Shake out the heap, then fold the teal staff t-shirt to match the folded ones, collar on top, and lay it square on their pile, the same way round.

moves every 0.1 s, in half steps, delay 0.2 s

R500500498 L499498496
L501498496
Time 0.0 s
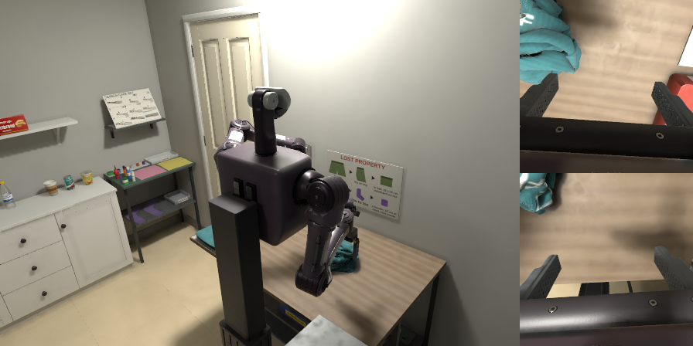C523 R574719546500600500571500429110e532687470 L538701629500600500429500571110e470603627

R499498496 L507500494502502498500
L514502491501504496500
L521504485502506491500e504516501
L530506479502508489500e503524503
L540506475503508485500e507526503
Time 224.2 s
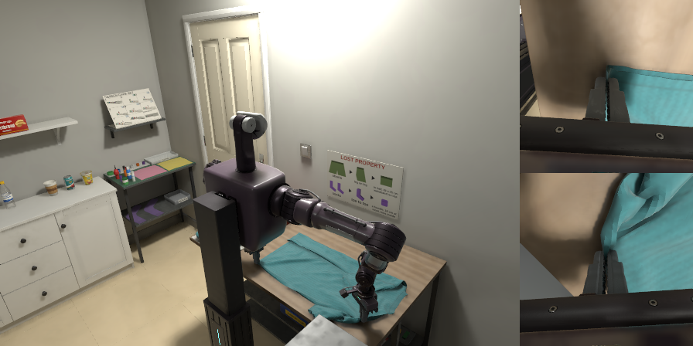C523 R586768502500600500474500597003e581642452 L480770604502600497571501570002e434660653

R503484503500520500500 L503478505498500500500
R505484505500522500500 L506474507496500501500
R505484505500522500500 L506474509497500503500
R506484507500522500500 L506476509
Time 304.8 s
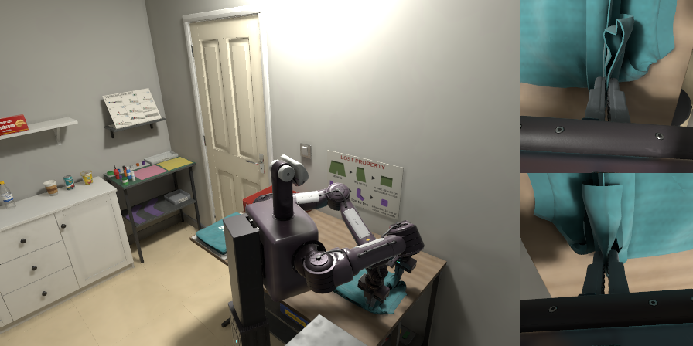C523 R640764558503598522431486571004e608662482 L598764518503598522569514429003e571664564

R498506498 L498506498e501518496
R501506496 L500506498
R503506493 L503504495
R507502492 L507502492
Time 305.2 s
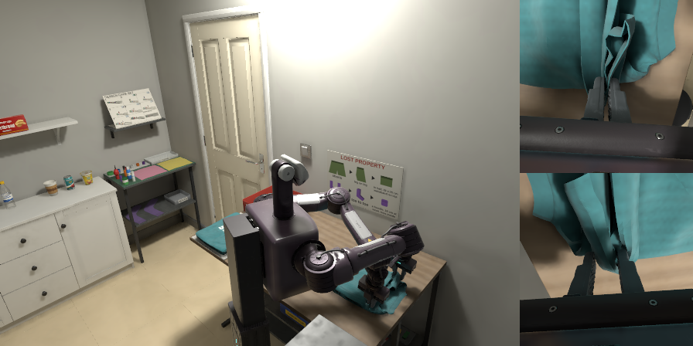C523 R641766558503598522431486571027e608663482 L598766518503598522569514429019e571667564

R506502491 L506502491
R506500491 L508500490e500512490
R508496490498500498500 L508498490500500498500e501508494
R510494488495500495500 L508494490497500495500e500496502
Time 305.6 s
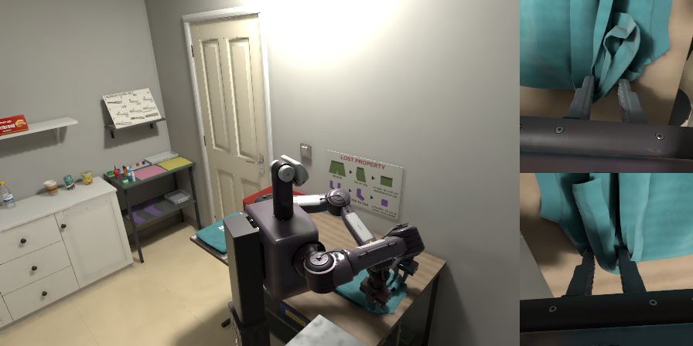C523 R642767556503598522431486571027e608663481 L600766516503598522569514429028e571669561

R508488490494500493500e499500506 L508490490494500493500e499484504
R506486489492500493500e498504502 L508486490492500493500e501482504
R510478488492502493500 L510476490492500493500e497470507
R510470488492500493500 L508470490492500493500e497464503
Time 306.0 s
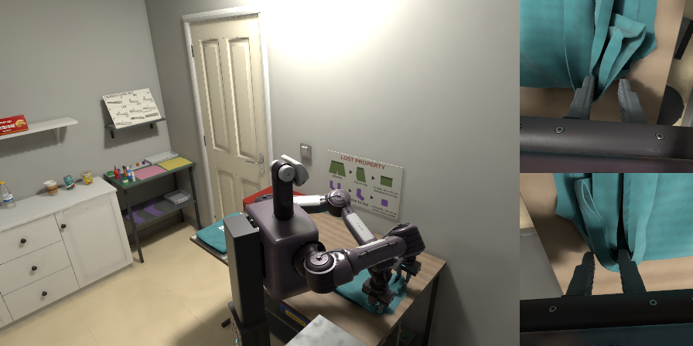C523 R645765554506598519431491572027e608662481 L603765514506598519569509428028e571666561

R507462492494500493500 L506464491492500493500e496466509
R503458493494500493500 L503460493494500493500
R500458498 L500458498
R498458500498500498500 L498458500498500498500e494472509
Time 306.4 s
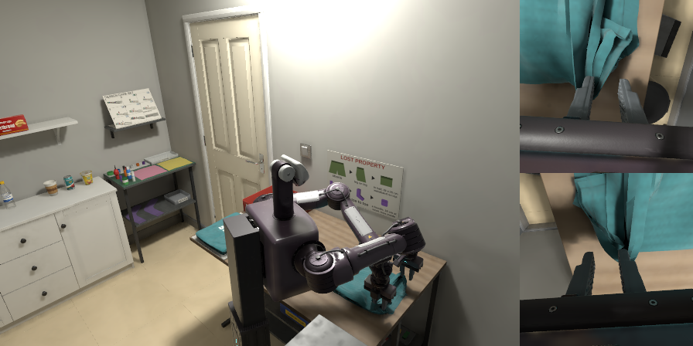C523 R647758551511598514431498572027e607657480 L605758511511598513569502428028e570658563

R498466500 L498466500e492468502
R496472499 L498474500e493472497
R496484499 L496484501
R498494500
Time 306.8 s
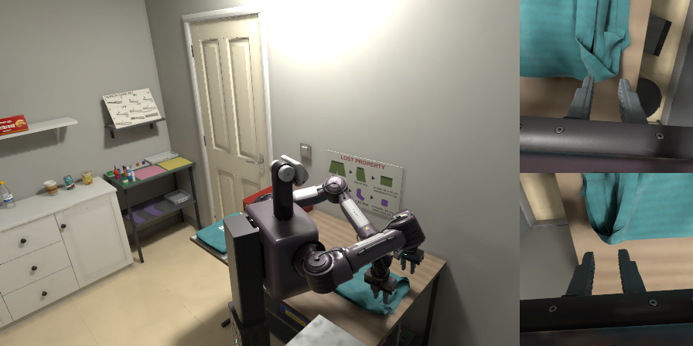C523 R647750551513598512431500572027e606653480 L605750511513598512569500428028e568652564

hold
hold
hold
hold
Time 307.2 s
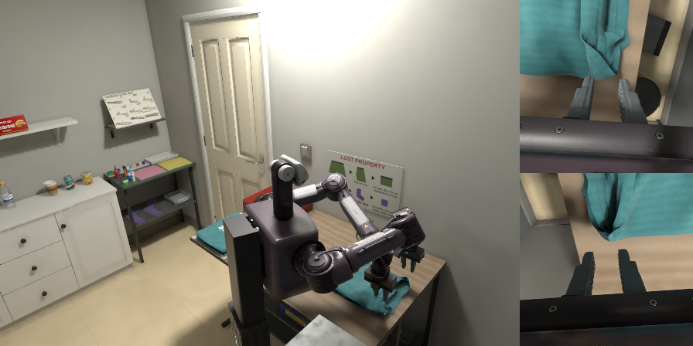C523 R647749551513598512431500572027e606652480 L605749511513598512569500428028e568651564

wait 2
Re493490514
Re487478517
Re486476519
Re486480521 L498498500500500500527
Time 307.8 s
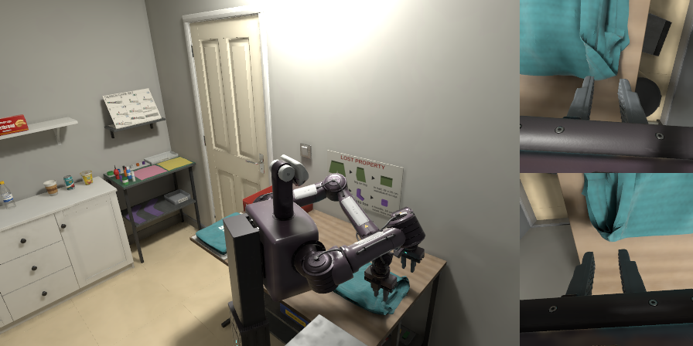C523 R647749551513598512431500572027e605649481 L605749511513598512569500428028e568651564

R490498502498500502500 L498500500500502500500
R478498505499500506500 L498502502502506502500
R464500506498500511500 L498504502503510503500
R449504509495498515500 L497506503503514503500
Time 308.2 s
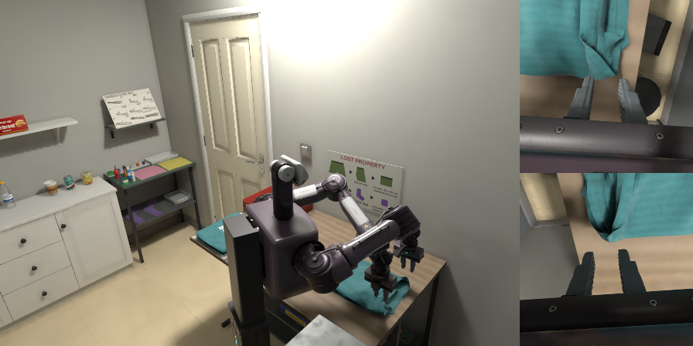C523 R646749551511599512431499572027e603646483 L605749511512598512568500427036e568651564

R435508512494498518500 L497510503503518503500
R427510513492498520500 L497510503503522505500
R427514511492498522500 L497512503505522505500
R430518507494500522500 L499512504505522505500e502510491
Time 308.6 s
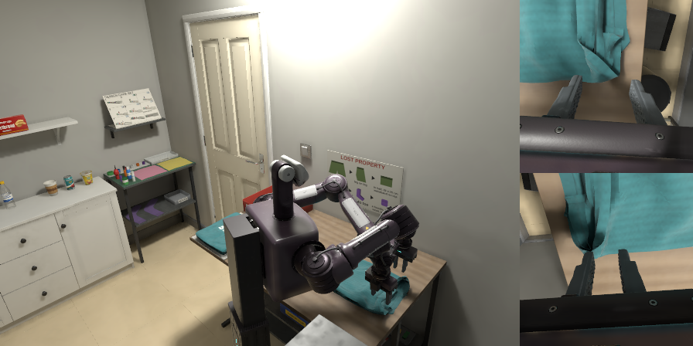C523 R635750553499600508430493572027e602647486 L605751512511599513559504419055e568652562

R435522503495500517500 L498512502505522505500e505522497
R439526503 L498512502505522505500e506526501
R445532501499500504500 L498510502503520505500e505520495
R457532501 L497506503503514503500
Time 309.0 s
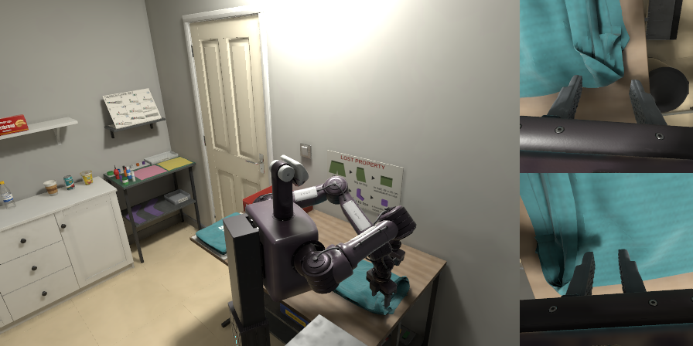C523 R620755555485599504431487572027e603651488 L605754512509598516544510411055e569655561

R469526500 L496504501502510502500
R480516500 L498504500502508502500
R491510498
R501508494e499502504
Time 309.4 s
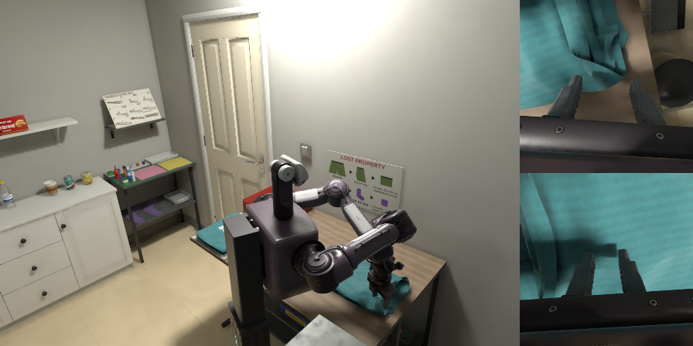C523 R612762555484599504432486572027e604654489 L605756512508598517534513407055e569656559

R510512488e497496505
R515516485e497496505
R520514477
R523506473
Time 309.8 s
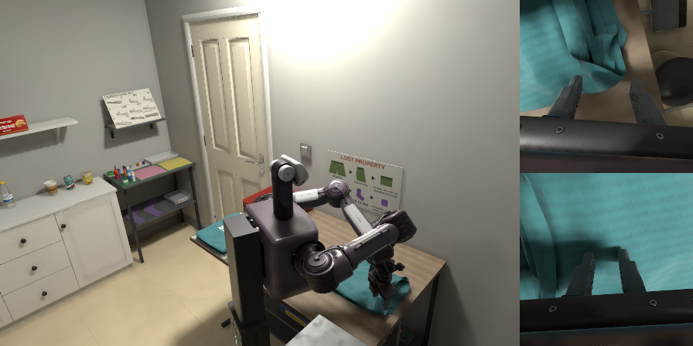C523 R613765553484599504432486572027e603653489 L605756512508598517533514407055e569656559

R528502469e512514479
R532500467e515518472
R529500465e515522472
R530500467e513522475
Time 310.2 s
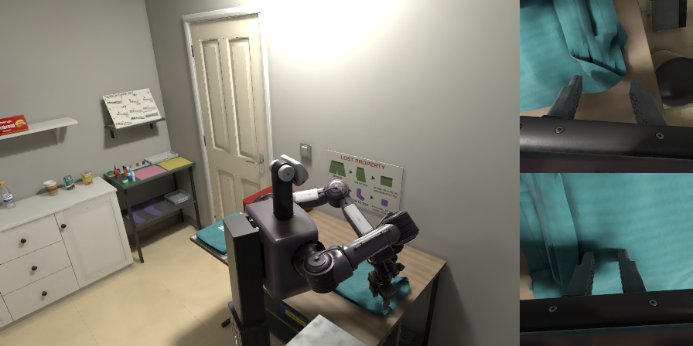C523 R619766547484599504432486572027e606655484 L605756512508598517533514407055e569656559

R528498469e512522477
R525498472e510516478
R522490479e507514484
R525480484e502502491
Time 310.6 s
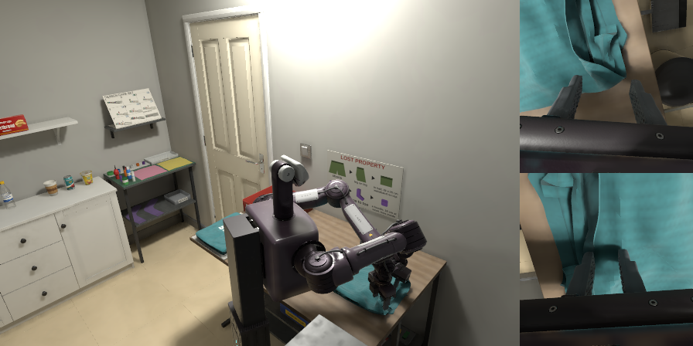C523 R626766539484599504432486572027e608658477 L605756512508598517533514407055e569656559

R525470495e497492505
R524466505500500498500e496490509
R522472516505500495500
R521480520509502494528
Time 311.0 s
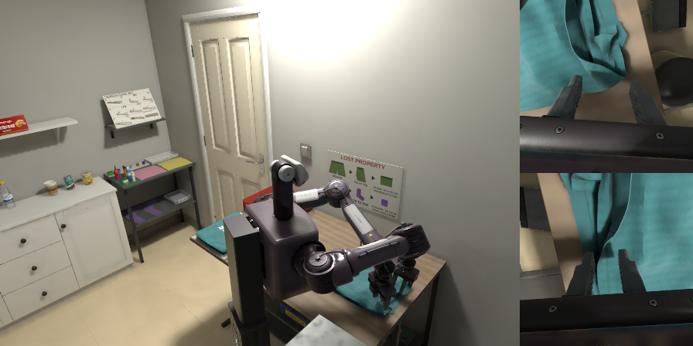C523 R632762537484599504432486572027e608657476 L605756512508598517533514407055e569656559

R521486524510502492500
R522488528512502491500
R521490530512502491500
R520494526510502492500
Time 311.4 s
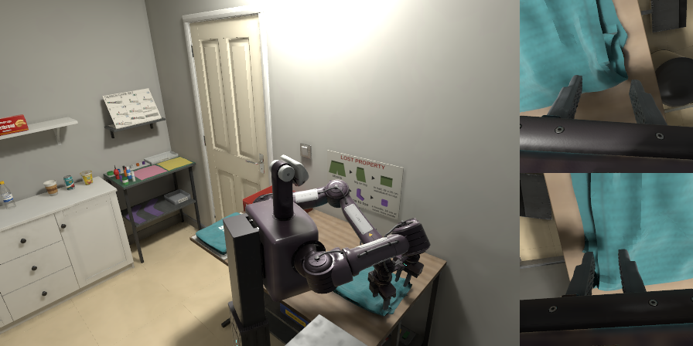C523 R638758542489599511431484571039e609656474 L605756512508598517533514407055e569656559

R512496520507502494500
R507498513
R502498508502500498500
hold
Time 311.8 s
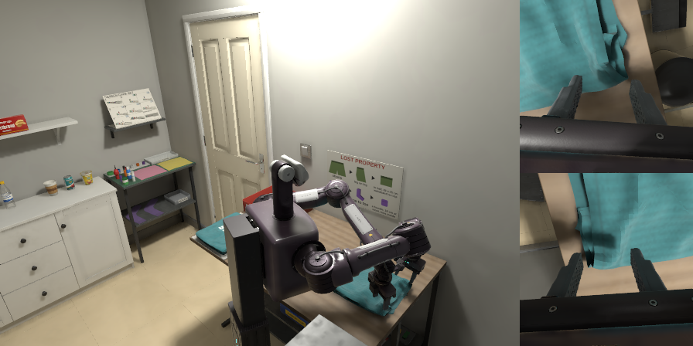C523 R642757546494598518432483571055e609657475 L605756512508598517533514407055e569656559

hold
R498502500500500500509 L498502502500500500509
R498508500 L503506505
R498516500 L506516507
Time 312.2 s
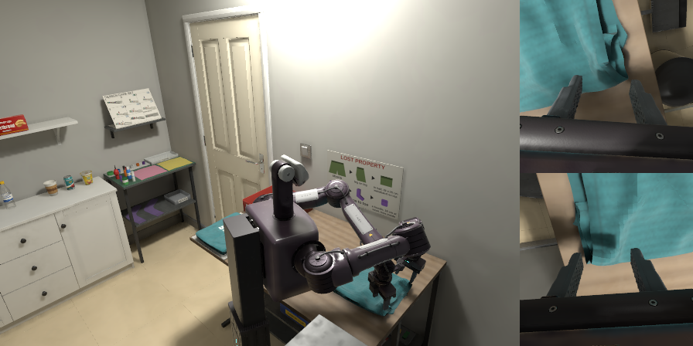C523 R642757547494598518432483571055e609658475 L605756512508598517533514407055e569656559

R500524502 L508524509
R500530500 L508530509498502500500
R498534500502500500500 L508534509
R496532501 L506532507e504530501
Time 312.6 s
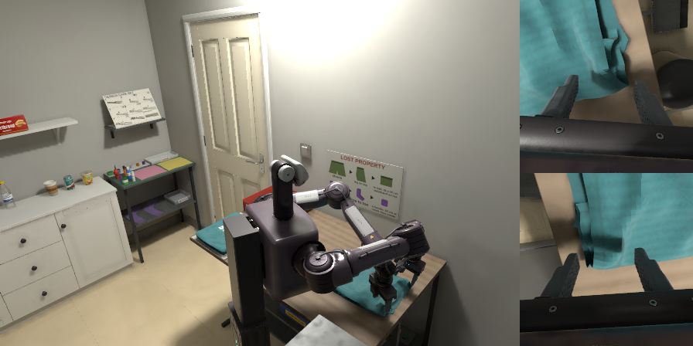C523 R643761547494598518432483571064e609661476 L607761514507598517533514407064e570660559

R498526498 L503530505e505536503
R498518500 L501520504e503526503
R496510501 L497512503e502518498
R496502501
